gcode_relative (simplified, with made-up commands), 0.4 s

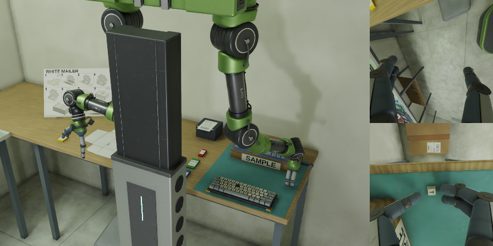R 463 -400 813, 0 0 -100, -100 -6 0, 34, tips 0 -26 129, 12 24 130, -12 25 130. L 47 524 977, -4 36 -93, -27 -90 -33, 126, tips 0 75 145, 12 -74 147, -12 -74 147. Base. Camera -1126 -686 1933, 78 42 -47, 47 -88 0

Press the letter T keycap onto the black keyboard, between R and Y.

T1 G91 G1 X-0.3 Y0.3 Z22.9 A0.0 B0.0 C0.0 S34.4
